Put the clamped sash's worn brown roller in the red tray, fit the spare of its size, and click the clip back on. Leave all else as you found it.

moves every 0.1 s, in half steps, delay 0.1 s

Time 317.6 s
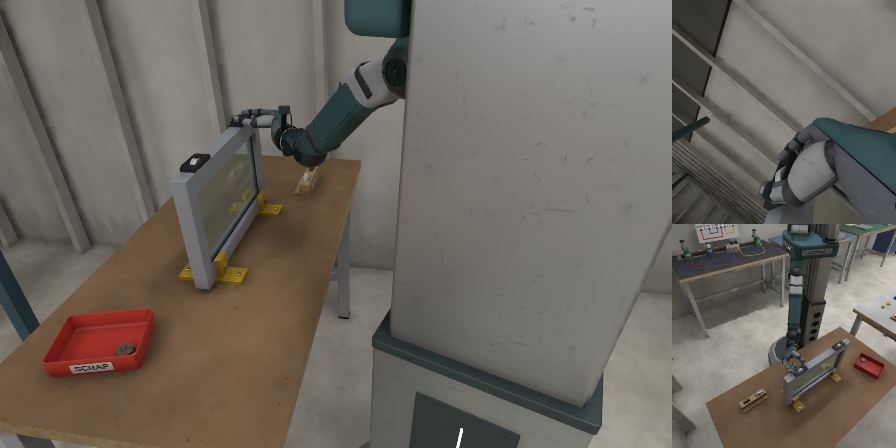C532 R438584515402493521521500598024t520520624i516574626m507543573e528537423

R502510499
R502502499e498488501
R502492499e498478501
R502484499e497472502
R502486499e497480502
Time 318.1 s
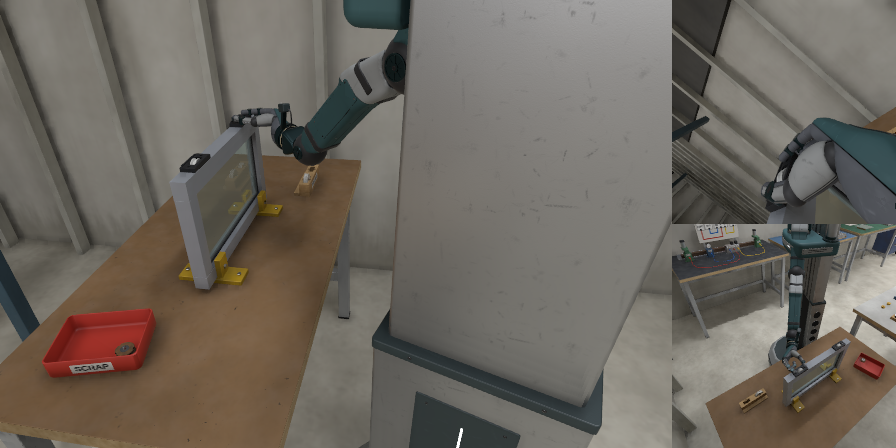C532 R438583515402493521521501598021t517521625i515571626m507543573e528535423

Rt499493500i500507500m499500502
Rt500484500i500516500
Rt500485500m500500501
hold
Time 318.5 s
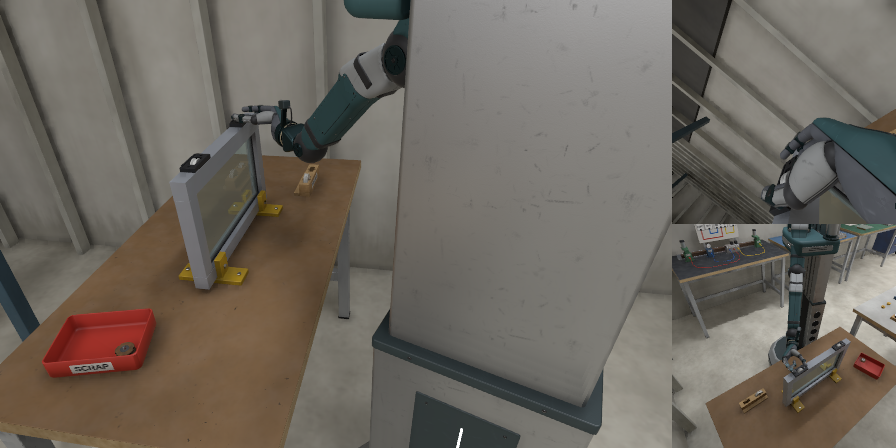C532 R438581515402493521521501598033t515514625i515581626m506543574e528532424

Rt500499500i500500499
Rt500490500i500509500
Rt500491500
hold
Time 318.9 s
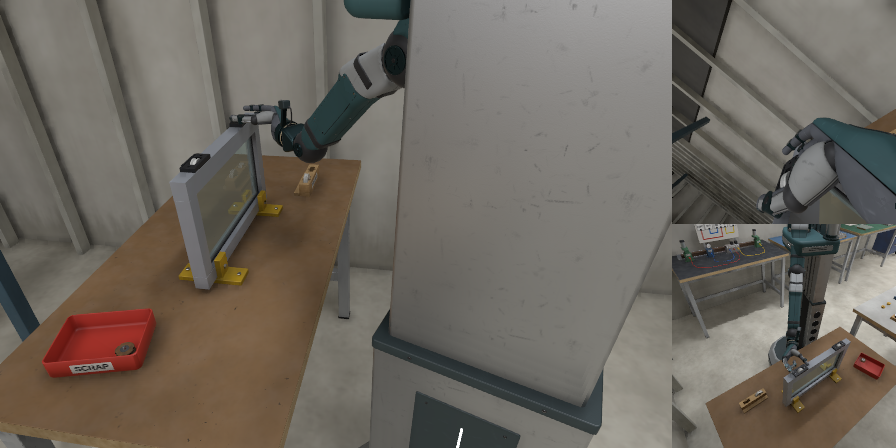C532 R438581514402493521521501598047t515504625i515590626m506543574e528532423

hold
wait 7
R500504500e500504500
R500514500e500514500
R500520500e500522500
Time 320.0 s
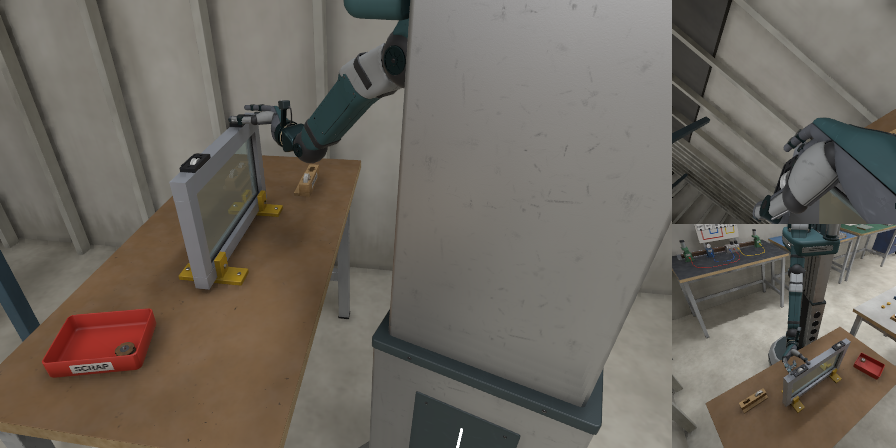C532 R438582514402493521521501598054t515500625i515594626m506543574e527532424

R500516500e502518499
Re502508499
hold
hold
